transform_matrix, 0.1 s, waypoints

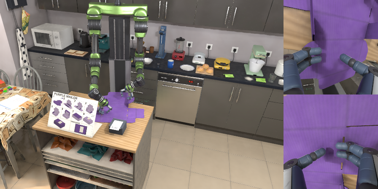R 594 -77 13, -1 9 -100, 6 -99 -9, 23, tips 0 -20 129, 12 20 130, -12 20 131. L 380 89 53, 13 -39 -91, -4 -92 38, 41, tips 0 30 129, 12 -29 131, -12 -29 131. Base. Camera 2263 232 1249, -85 1 -52, -1 100 4
right matrix: 0.998 0.056 -0.006 0.594 0.056 -0.994 0.095 -0.077 -0.001 -0.095 -0.995 0.013; gripper: 0.023; thumb: 0.000 -0.020 0.129; index: 0.012 0.020 0.130; middle: -0.012 0.020 0.131
left matrix: 0.990 -0.042 0.133 0.380 0.013 -0.922 -0.387 0.089 0.139 0.385 -0.912 0.053; gripper: 0.041; thumb: 0.000 0.030 0.129; index: 0.012 -0.029 0.131; middle: -0.012 -0.029 0.131
base: 0.000 0.000 0.000

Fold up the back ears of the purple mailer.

right matrix: 0.999 0.046 -0.006 0.593 0.046 -0.995 0.087 -0.077 -0.002 -0.087 -0.996 -0.005; gripper: 0.000; thumb: 0.000 -0.003 0.119; index: 0.012 0.006 0.124; middle: -0.012 0.006 0.124
left matrix: 0.990 -0.051 0.132 0.381 0.004 -0.922 -0.387 0.089 0.142 0.383 -0.913 0.048; thumb: 0.000 0.029 0.129
base: 0.000 0.000 0.001
